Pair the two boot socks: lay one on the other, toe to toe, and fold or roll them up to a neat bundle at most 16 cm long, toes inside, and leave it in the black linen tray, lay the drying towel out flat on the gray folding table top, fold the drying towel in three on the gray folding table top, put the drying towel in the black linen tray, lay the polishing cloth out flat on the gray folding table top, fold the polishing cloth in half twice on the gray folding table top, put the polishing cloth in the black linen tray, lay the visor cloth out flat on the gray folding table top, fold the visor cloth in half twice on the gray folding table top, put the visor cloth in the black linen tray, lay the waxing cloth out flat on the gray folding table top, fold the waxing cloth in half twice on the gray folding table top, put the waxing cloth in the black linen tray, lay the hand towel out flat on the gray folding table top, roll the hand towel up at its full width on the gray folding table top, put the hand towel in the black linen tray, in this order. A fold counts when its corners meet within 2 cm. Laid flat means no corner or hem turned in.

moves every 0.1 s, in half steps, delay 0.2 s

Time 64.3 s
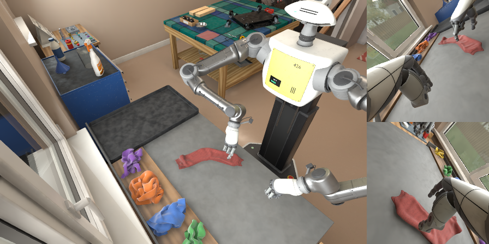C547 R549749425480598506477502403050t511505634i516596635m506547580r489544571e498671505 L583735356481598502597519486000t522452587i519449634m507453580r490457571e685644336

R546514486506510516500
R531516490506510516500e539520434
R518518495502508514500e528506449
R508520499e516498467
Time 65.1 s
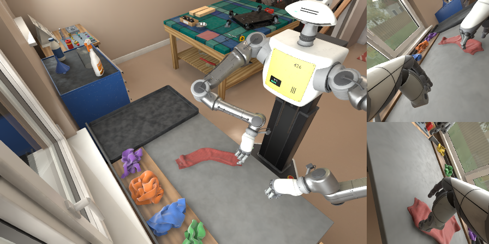C547 R561757420466593512467501406048t511507634i516595635m506547580r489544571e512682480 L583735356481598502597519485000t522452587i519449634m507453580r490457571e685644336

R502516501
hold
hold
hold
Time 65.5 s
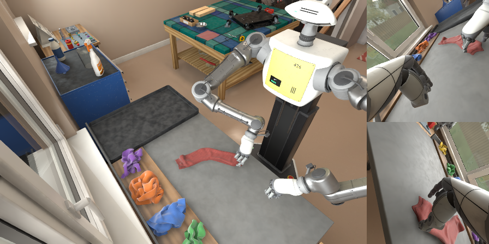C547 R561761421466593512467501405048t511507634i516595635m506547580r489544571e513684480 L583735356481598502597519486000t522452587i519449634m507453580r490457571e685643336

hold
hold
R498498503
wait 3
R500504503
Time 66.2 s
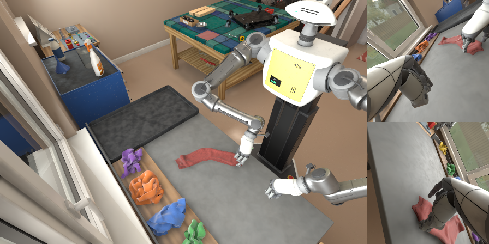C547 R561761421466593512467501405048t511507634i516595635m506547580r489544571e512684481 L583735356481598502597519485000t522452587i519449634m507453580r490457571e685643336

R499512502
R498516503
R497514505
hold
hold
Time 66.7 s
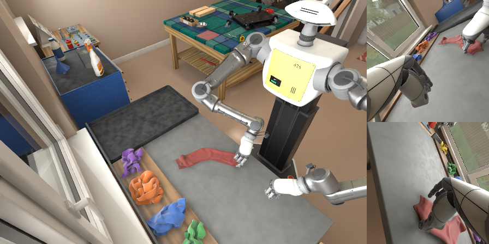C547 R560763421466593512468501405048t511507634i516595635m506547580r489544571e513685481 L583735356481598502597519485000t522452587i519449634m507453580r490457571e685643336

hold
R502500501
hold
R500502503
hold
